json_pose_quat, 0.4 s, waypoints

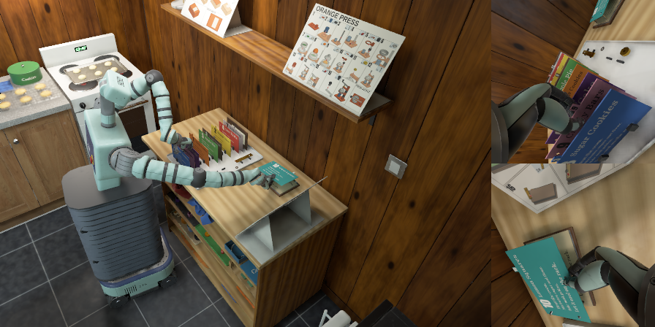R 761 -348 68, 82 53 -18, -9 -20 -98, 0, tips 13 35 104, 18 44 105, 3 44 105. L 417 -2 127, 4 27 -96, -98 -16 -8, 10, tips 12 -28 104, 18 -51 105, 4 -51 105. Base. Camera -42 -1529 1391, 36 67 -65, 89 -45 3
{"right": {"position": [0.761, -0.348, 0.068], "rotation": [0.542, -0.697, 0.327, -0.338], "gripper": 0.000, "thumb": [0.013, 0.035, 0.104], "index": [0.018, 0.044, 0.105], "middle": [0.003, 0.044, 0.105]}, "left": {"position": [0.417, -0.002, 0.127], "rotation": [0.116, -0.757, 0.639, 0.072], "gripper": 0.010, "thumb": [0.012, -0.028, 0.104], "index": [0.018, -0.051, 0.105], "middle": [0.004, -0.051, 0.105]}, "base": [0.000, 0.000, 0.000]}

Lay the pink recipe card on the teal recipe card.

{"right": {"position": [0.761, -0.348, 0.064], "rotation": [0.541, -0.697, 0.327, -0.339], "thumb": [0.015, 0.061, 0.090], "index": [0.016, 0.026, 0.096], "middle": [0.004, 0.035, 0.101]}, "left": {"position": [0.417, -0.001, 0.127], "thumb": [0.013, -0.028, 0.104]}}
